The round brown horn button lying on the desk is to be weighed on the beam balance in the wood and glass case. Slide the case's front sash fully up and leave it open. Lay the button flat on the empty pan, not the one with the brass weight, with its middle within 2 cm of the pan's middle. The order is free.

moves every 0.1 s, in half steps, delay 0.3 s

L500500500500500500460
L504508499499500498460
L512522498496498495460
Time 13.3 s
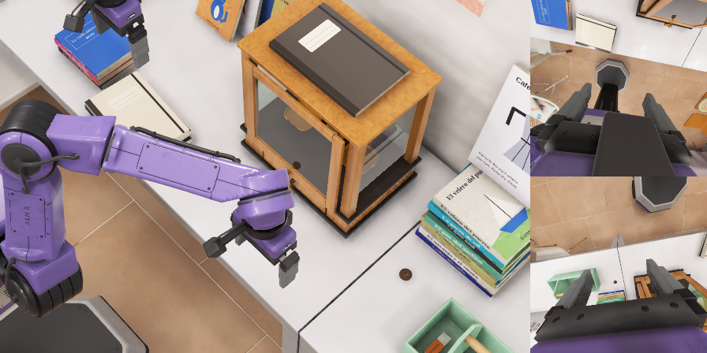C560 R494829403500600500431500573094e412763419 L432805496500600500569500427094e349767501

L526546497493496488474
L542568497489492480500
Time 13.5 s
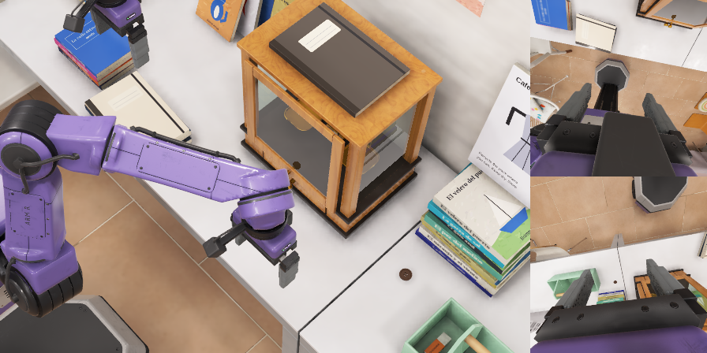C560 R494829403500600500431500573094e412763419 L432805496500600500569500427079e349767501

L556592495484490474500
L566608495482490468500
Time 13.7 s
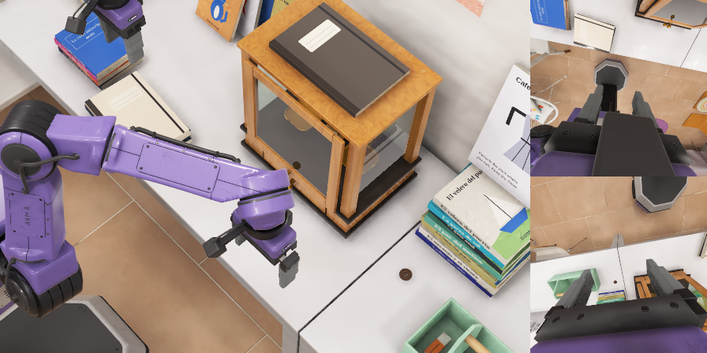C560 R494829403500600500431500573094e412763419 L433807495502600499569498428040e349767502

L571618496480490467500e509518542
L573620494481488464500e514524543
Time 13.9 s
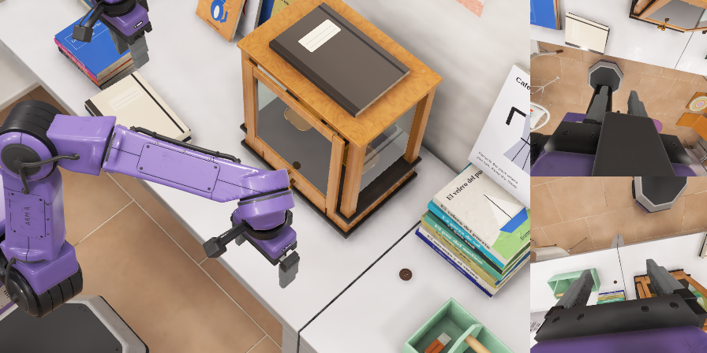C560 R494829403500600500431500573094e412763419 L437814495507600496571492430038e349767503

L575620493482488463500e520528540
L575620493482490463500
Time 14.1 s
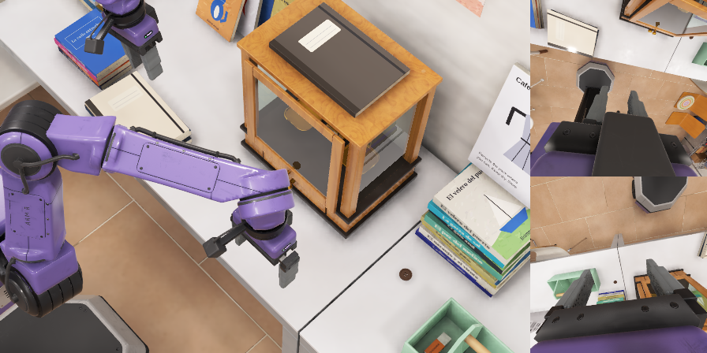C560 R494829403500600500431500573094e412763419 L442823494516598491572482433038e350768506

L573620494484490461500
L574620496484490461500
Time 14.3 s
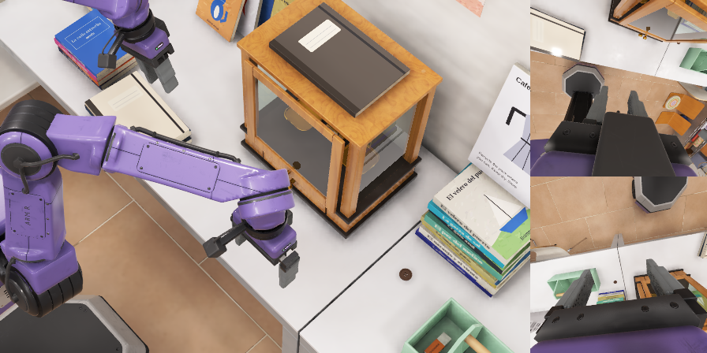C560 R494829403500600500431500573094e412763419 L449833494526596486572471436038e351770510

L574620496484492461500
L574620496487492462500
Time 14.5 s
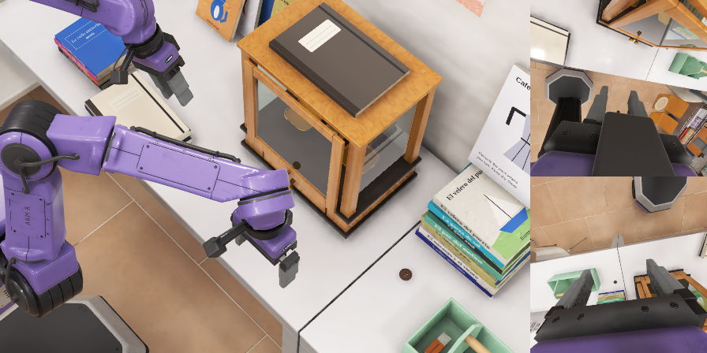C560 R494829403500600500431500573094e412763419 L455843493536592482570461440038e353773513

L573620497487492462500
L573620497488492460500
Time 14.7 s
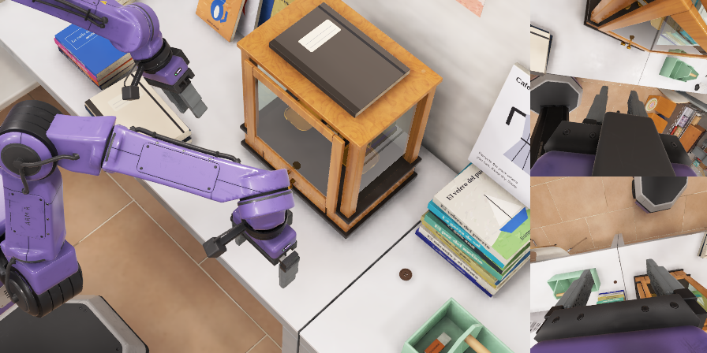C560 R494829403500600500431500573094e412763419 L461854493546586479567451444038e357776515

L573618497488492460500
L573618497488492460500
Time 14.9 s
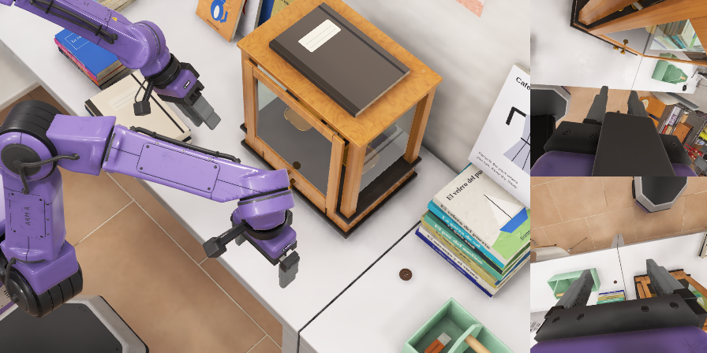C560 R494829403500600500431500573094e412763419 L468864493555580477562442448038e362781518

L570610497489494465500
L569600492492494468500
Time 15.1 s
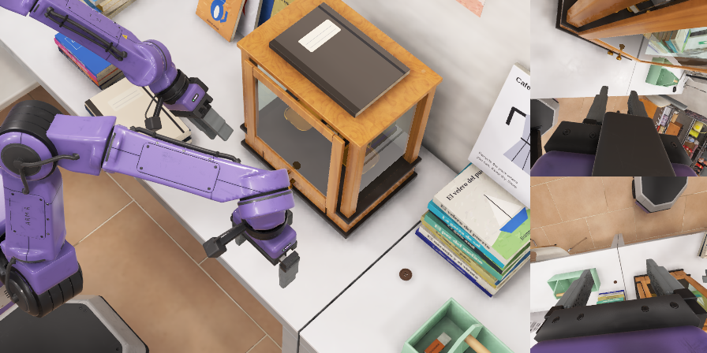C560 R494829403500600500431500573094e412763419 L474874492564572475556433451038e367788520

L566584489494496477500
L563570485497498484500
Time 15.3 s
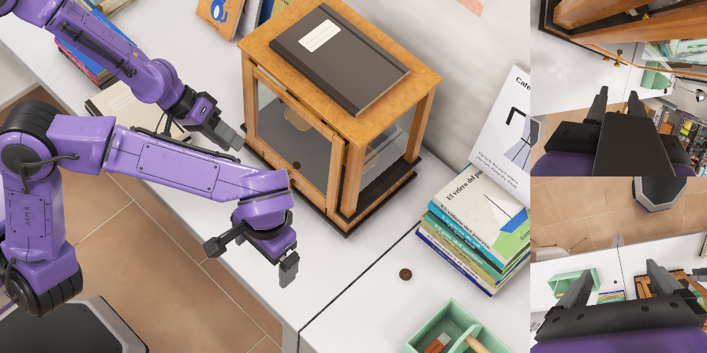C560 R494829403500600500431500573094e412763419 L480884492572564474550426455038e372798522

L558552486498498491500
L553542485
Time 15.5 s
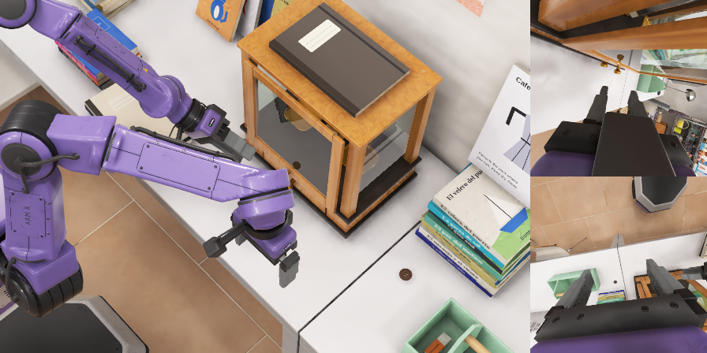C560 R494829403500600500431500573094e412763419 L486892491578557473543421457038e377809525

L548534486
L547532485
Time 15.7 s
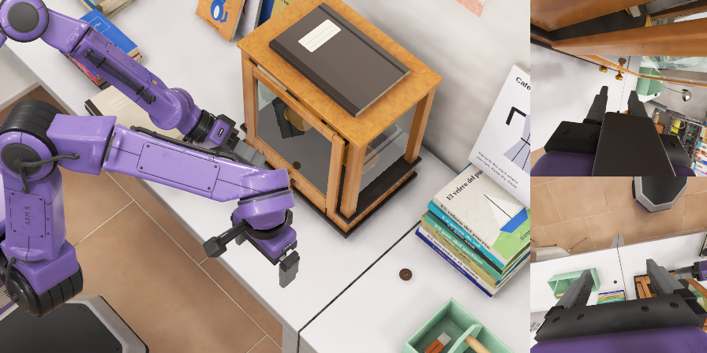C560 R494829403500600500431500573094e412763419 L491898490580554473540419458038e380819525

L543528486
L540524488
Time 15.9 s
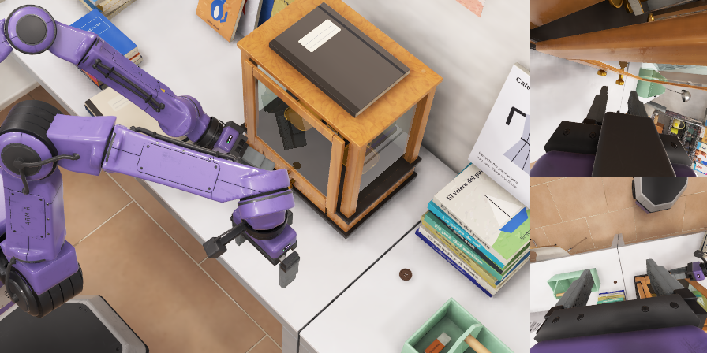C560 R494829403500600500431500573094e412763419 L496901489581553473540418458038e382826523

L528516493
hold
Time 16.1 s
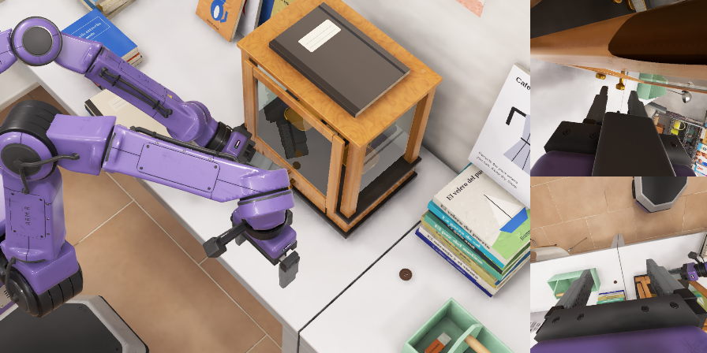C560 R494829403500600500431500573094e412763419 L500904487581553473540418458038e384832520

L504502499
hold
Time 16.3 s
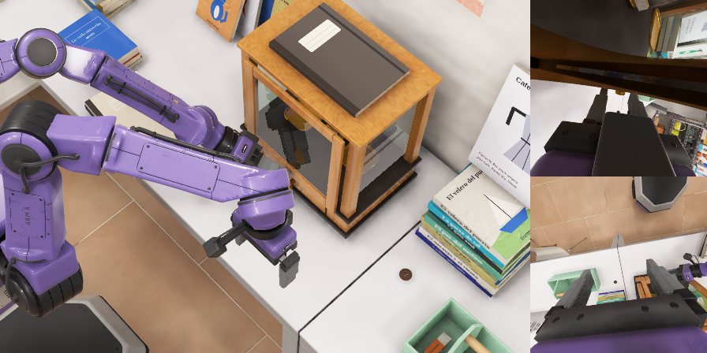C560 R494829403500600500431500573094e412763419 L503906486581553473540418458038e385837516

hold
L500500500500500500472
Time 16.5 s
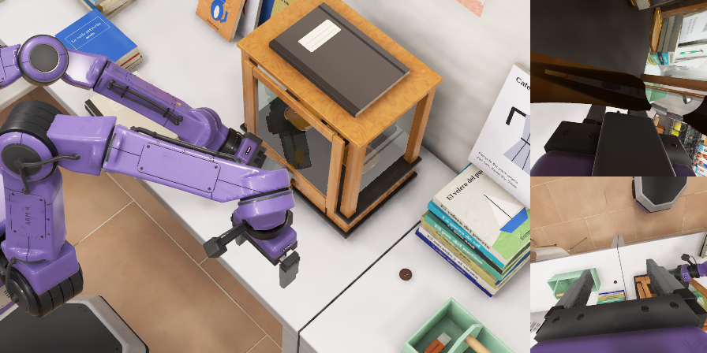C560 R494829403500600500431500573094e412763419 L504907486581553473540418458038e386840514

hold
hold
hold
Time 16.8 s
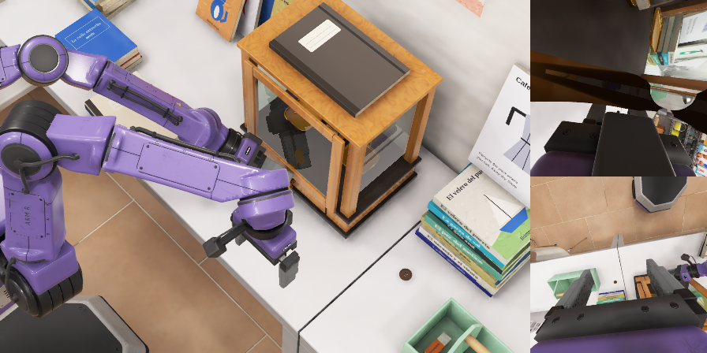C560 R494829403500600500431500573094e412763419 L504907486581553473540418458038e386840514

L498500501
L498488501
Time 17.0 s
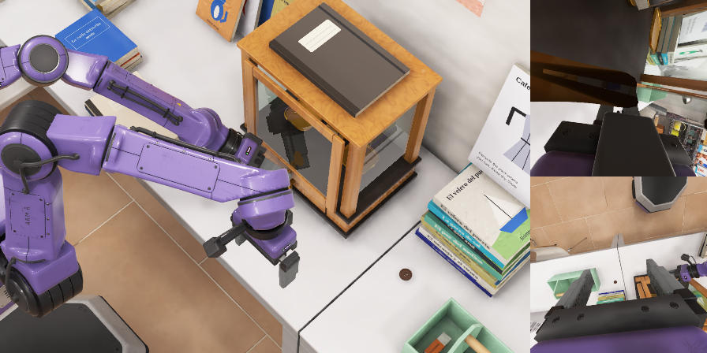C560 R494829403500600500431500573094e412763419 L504906486581552473540418459017e386840514

L498468501
L498436501
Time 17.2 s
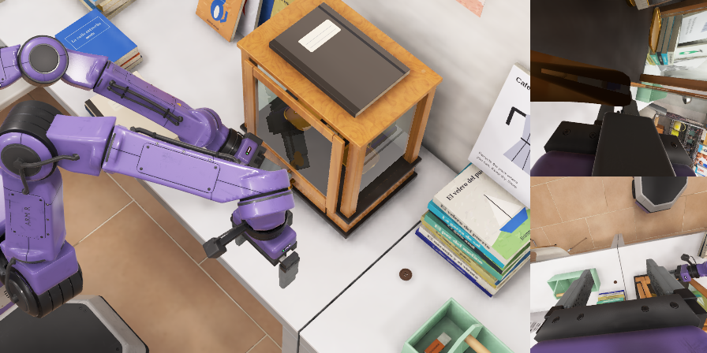C560 R494829403500600500431500573094e412763419 L504906486581552473540418459017e386840514

L498406501
L498386501
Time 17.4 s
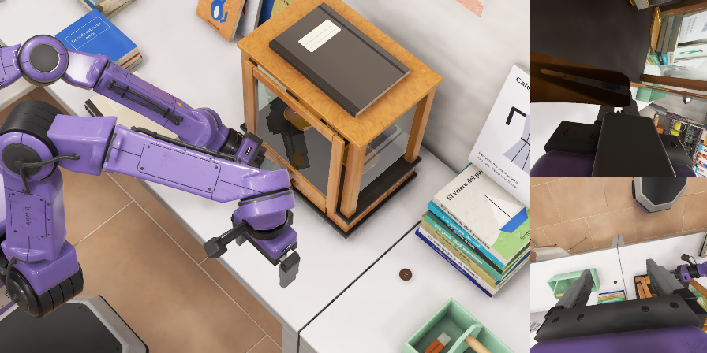C560 R495829403500600500431500573094e412763419 L504906486581553473540418459017e386840514

L498376501
L498372501
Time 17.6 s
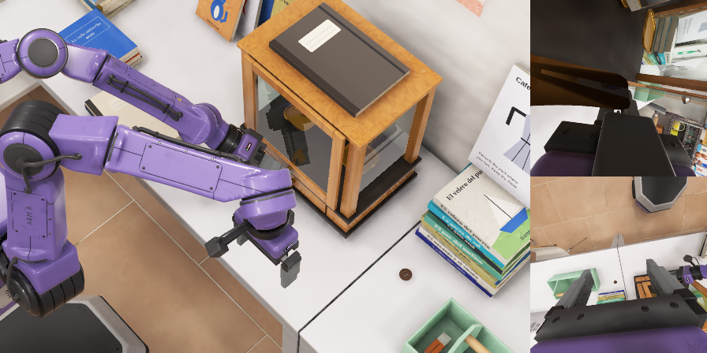C560 R495829403500600500431500573094e412763419 L504901486580553473540418459017e386836515

L498372501
L498370501
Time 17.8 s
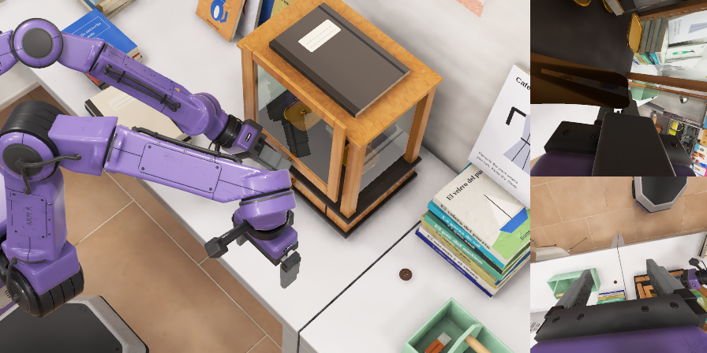C560 R495829403500600500431500573094e412763419 L504891486580553473541418459017e386828516

L498374501
L498388501e482444500
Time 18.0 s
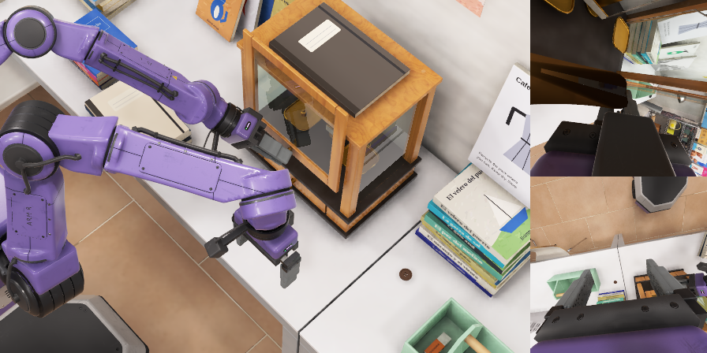C560 R495829403500600500431500573094e412763419 L504881486580553473541418459017e385819516

L498406501e483460501
L498432501
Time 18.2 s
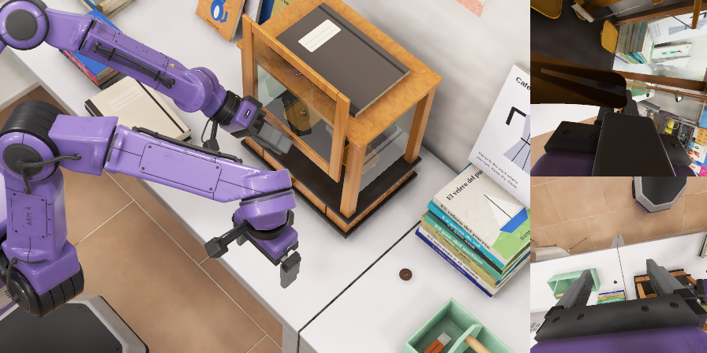C560 R495829403500600500431500573094e412763419 L504871486580554473541419459017e383812515

L498452501
L498464501
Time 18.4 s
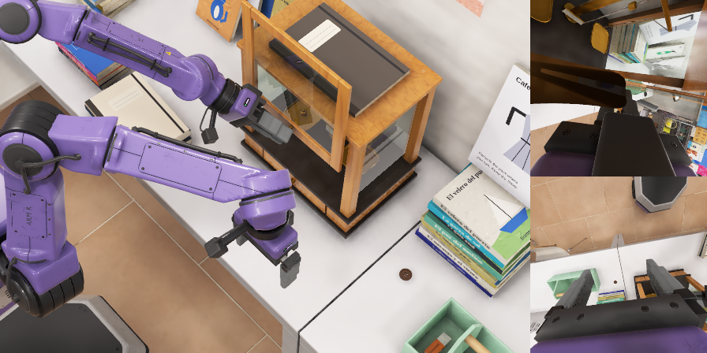C560 R495829403500600500431500573094e412763419 L504862486580554473541419459017e382807514

L498472501
L498478501
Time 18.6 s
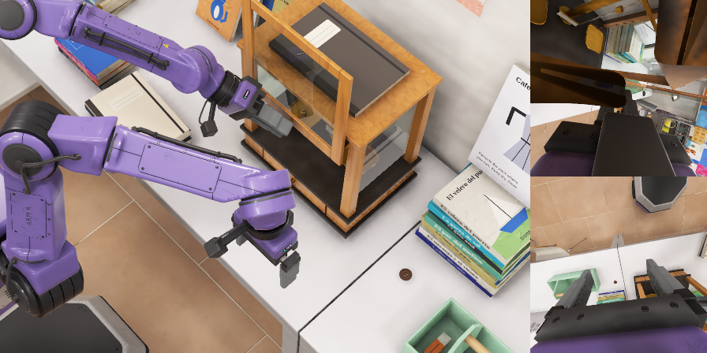C560 R495829403500600500431500573094e412763419 L504857486580554473541419459017e381804514

hold
hold
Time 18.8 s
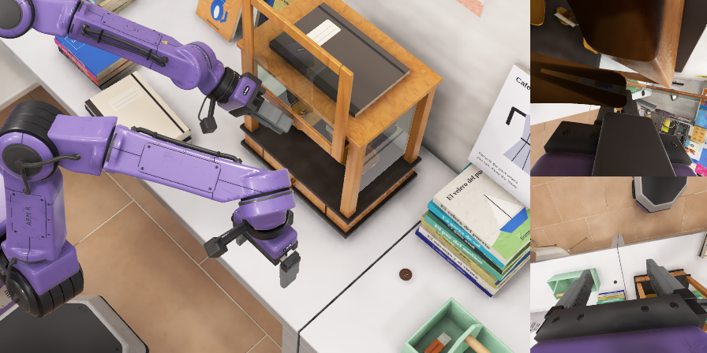C560 R495829403500600500431500573094e412763419 L504854486580554473541419459017e380803514

hold
L496496498500500500500
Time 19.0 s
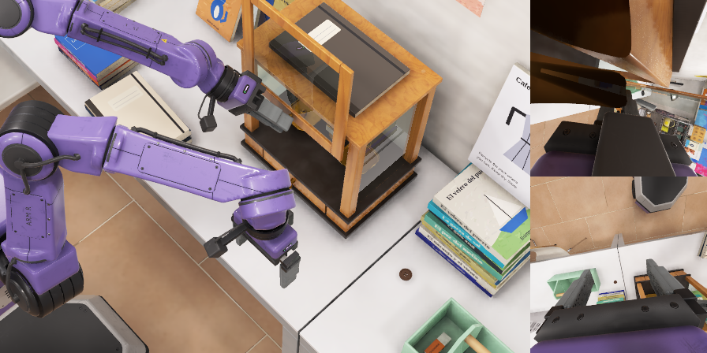C560 R495829403500600500431500573094e412763419 L504854486580554473541419459017e380802514

hold
hold
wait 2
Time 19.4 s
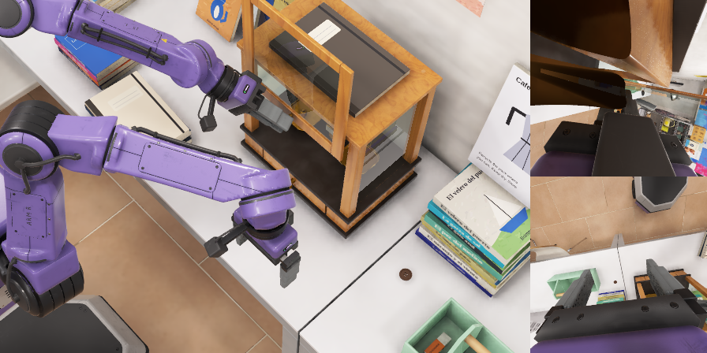C560 R495829403500600500431500573094e412763419 L504854486580554473541419459017e380802514

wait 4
R505510503502492499460 L497498500500500500528
R515524511503482495460
R532548523505468491460
R547566532505454488488 L497502497
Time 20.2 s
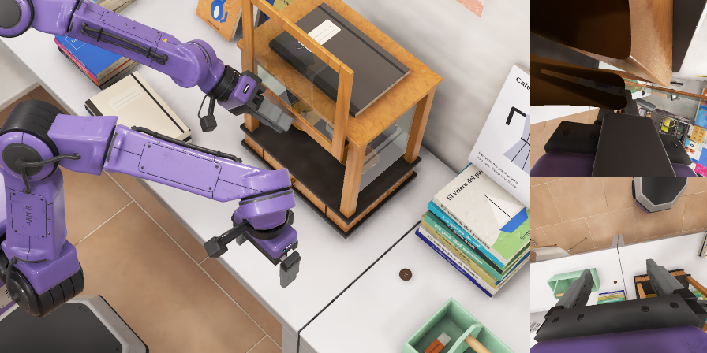C560 R495829403500600500431500573094e412763419 L504854486580554473541419459017e380802514

R564586540504440483500 L491500492500500497500
R574598545505430478500e557508487 L480496482
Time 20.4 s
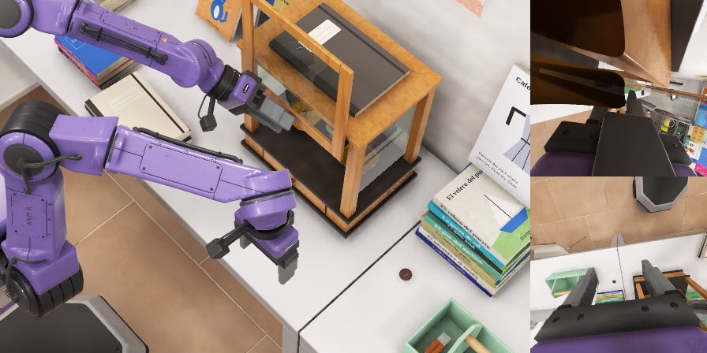C560 R496830404501600500428500570064e413763418 L504853486580553473541419459045e380802514

R578604547501426473500 L459494463
R578606547499424467500 L438496450
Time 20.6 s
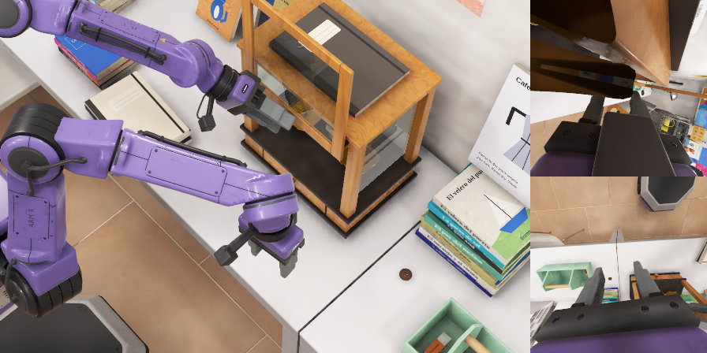C560 R499835406504600502421502561052e416763418 L504853486580554473541419459045e380802514

R578606547492422462500 L413498460
R579604549487420459500 L396500484
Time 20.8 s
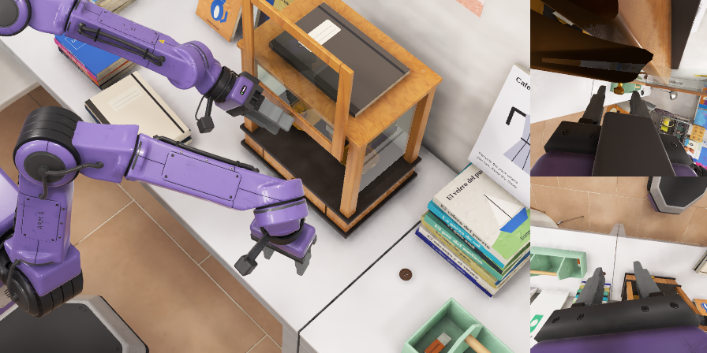C560 R505844410508600505411505544052e421763416 L503853485581553473540418459045e379800514

R582602549482420456500 L387500520
R580600550475420454500 L386502547
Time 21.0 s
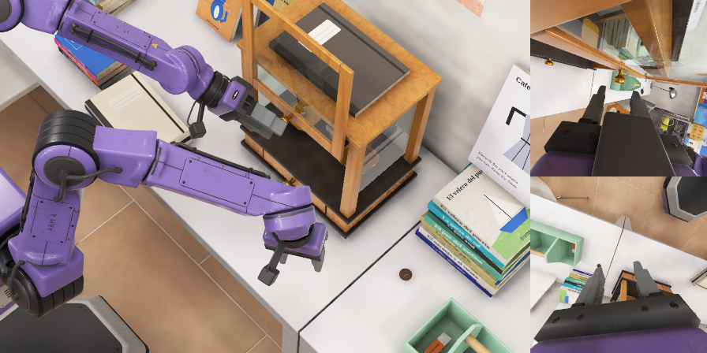C560 R512853414515599507404513524052e427765415 L498853481581552473539418458045e377795513

R579598549469420450500 L393502559
R577594546465422448500 L406502556
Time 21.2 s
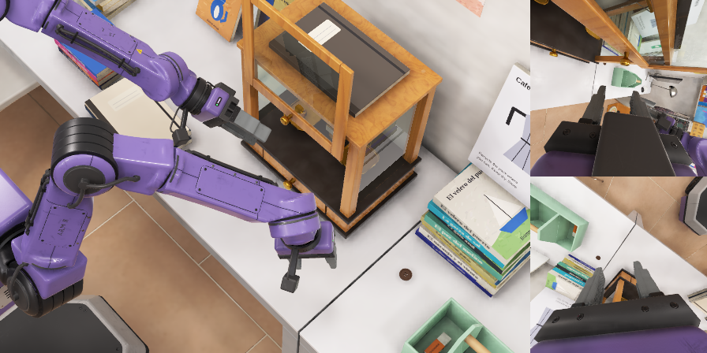C560 R519862418524597509403524501052e433767414 L490852478581552474539418458045e372788512

R574590543461426447500 L429500543
R573584541457428445500 L452500529
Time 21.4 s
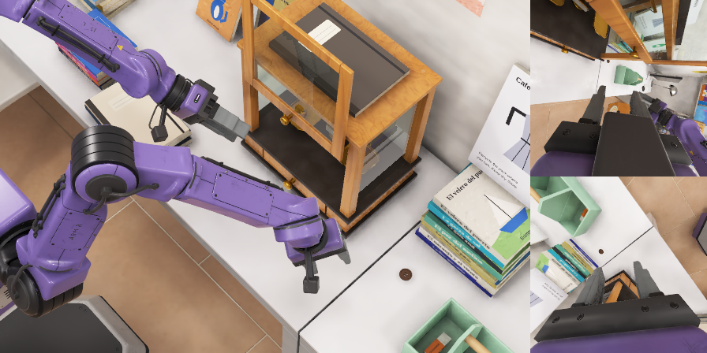C560 R526871422533594510409535477052e439770413 L480852481581552474539418458045e365783515

R570580538454432444500 L473502517
R569576539452436441500e556586558 L489502509
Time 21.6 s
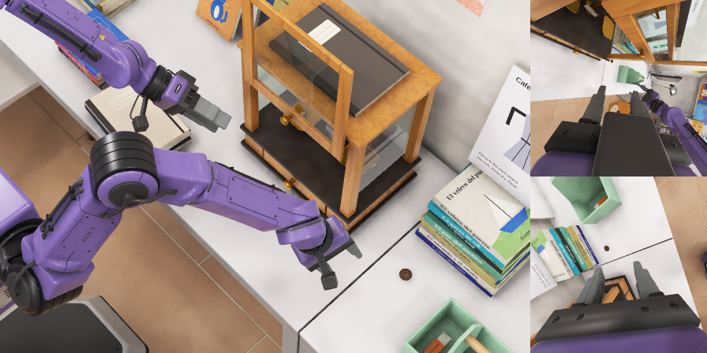C560 R532879426544589510423543453052e446774412 L472853487581552474539418459045e358780520

R566574539449440441500e542602585
R563574536443444441500e521628623
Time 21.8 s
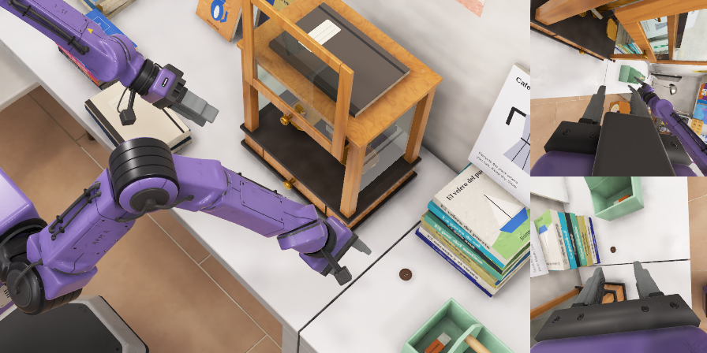C560 R538886429555583510442547433052e452779414 L467852490581552473539418459045e354780524

R562574534439448442500e494660650
R557576538439454444500e474686648
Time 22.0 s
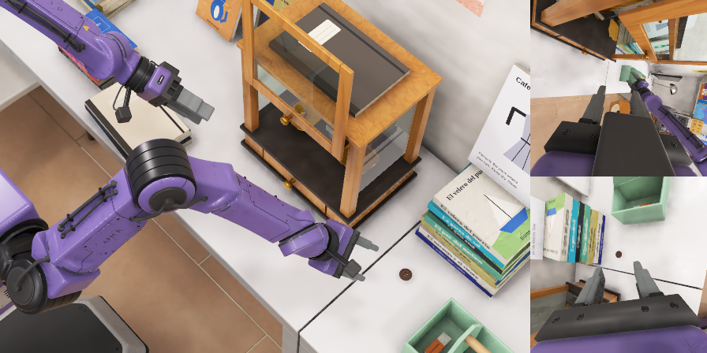C560 R545893432566574510464543418052e457786418 L465853491581552473539418458045e352780525

R546582537450464455500e469692614
R533586530466476468500e470674574
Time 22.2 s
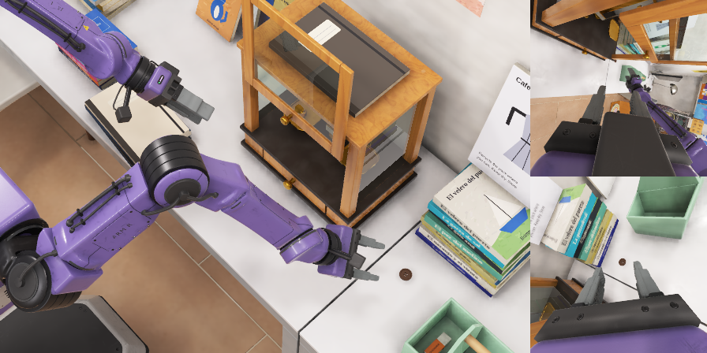C560 R550899435576564511485534407052e460795427 L465853491581553473539418458045e352780525

R518576519482486481500e480634535
R509556511e486584514
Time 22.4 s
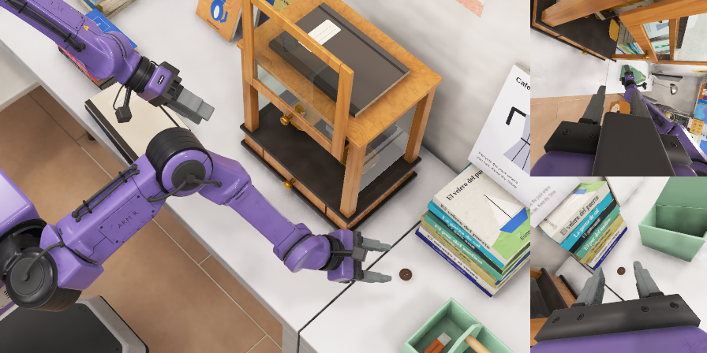C560 R556905437584553511503517401052e459810439 L465853491581553473540418458045e352780525

R502530506
hold
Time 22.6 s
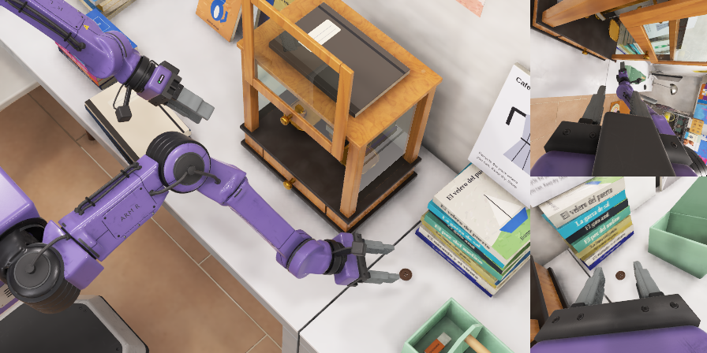C560 R559913440588546513512504401052e456825447 L465853491581553473540418459045e352780525

hold
hold
